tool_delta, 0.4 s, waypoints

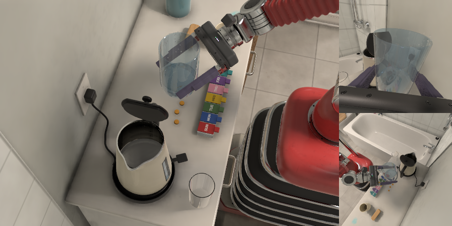R 4 890 609, -81 37 -45, -47 3 88, 99. Camera 1135, 0 87 49, 100 0 0

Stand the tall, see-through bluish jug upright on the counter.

R425615570483500504490
